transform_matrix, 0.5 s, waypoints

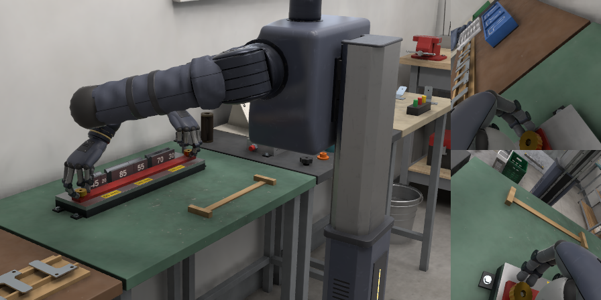R 539 -228 58, 0 0 -100, -96 29 0, 29, tips 15 24 125, 23 68 125, 6 69 125, -10 40 66, -21 39 59. L 564 201 58, 0 0 -100, -6 -100 0, 28, tips 16 -25 125, 24 -68 125, 6 -69 125, -10 -40 66, -21 -39 60. Base. Camera -629 1330 689, 53 -79 -31, -83 -56 1
right matrix: -0.289 -0.957 0.000 0.539 -0.957 0.289 0.002 -0.228 -0.002 0.000 -1.000 0.058; gripper: 0.029; thumb: 0.015 0.024 0.125; index: 0.023 0.068 0.125; middle: 0.006 0.069 0.125; ring: -0.010 0.040 0.066; little: -0.021 0.039 0.059
left matrix: 0.998 -0.059 -0.001 0.564 -0.059 -0.998 -0.001 0.201 -0.001 0.001 -1.000 0.058; gripper: 0.028; thumb: 0.016 -0.025 0.125; index: 0.024 -0.068 0.125; middle: 0.006 -0.069 0.125; ring: -0.010 -0.040 0.066; little: -0.021 -0.039 0.060
base: 0.000 0.000 0.000

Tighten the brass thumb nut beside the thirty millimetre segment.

right matrix: -0.302 -0.953 -0.001 0.539 -0.953 0.302 0.002 -0.227 -0.001 0.001 -1.000 0.059; gripper: 0.008; thumb: 0.017 0.052 0.115; index: 0.022 0.056 0.121; middle: 0.005 0.057 0.121; ring: -0.010 0.040 0.063; little: -0.021 0.039 0.056
left matrix: 0.997 -0.074 -0.002 0.565 -0.074 -0.997 -0.001 0.202 -0.002 0.001 -1.000 0.058; gripper: 0.008; thumb: 0.016 -0.042 0.120; index: 0.023 -0.061 0.124; middle: 0.006 -0.063 0.123; ring: -0.010 -0.040 0.063; little: -0.020 -0.039 0.056
